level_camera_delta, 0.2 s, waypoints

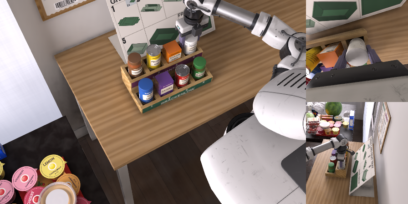R 140 1108 868, 0 100 0, 88 0 47, 55. Base. Camera 2067, 0 88 48, 100 0 0

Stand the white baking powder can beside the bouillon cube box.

R500509500500500500495 B501500500
